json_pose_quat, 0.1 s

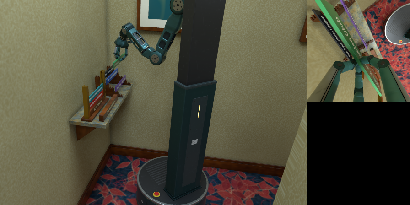R 462 214 1061, 15 15 -98, -97 19 -12, 2, tips 0 -5 152, 14 8 152, -6 3 151. Base. Camera -1116 934 1529, 76 -50 -42, -53 -85 5
{"arm": {"position": [0.462, 0.214, 1.061], "rotation": [0.107, -0.635, 0.765, 0.008], "gripper": 0.002, "thumb": [0.000, -0.005, 0.152], "index": [0.014, 0.008, 0.152], "middle": [-0.006, 0.003, 0.151]}, "base": [0.000, 0.000, 0.000]}

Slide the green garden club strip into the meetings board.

{"arm": {"position": [0.435, 0.264, 1.062], "rotation": [0.090, -0.640, 0.763, 0.009], "gripper": 0.028, "thumb": [0.000, 0.020, 0.134], "index": [-0.017, -0.010, 0.128], "middle": [0.023, -0.013, 0.125]}}
